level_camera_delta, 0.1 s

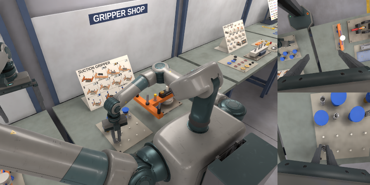R -140 861 708, 0 100 0, 91 0 42, 19. L -476 512 568, 0 100 0, -83 0 -56, 128. Base. Camera 887, -1 59 81, 100 2 0

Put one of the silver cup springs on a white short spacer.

R499470503500500500481 L500500500500500500500 B500500500
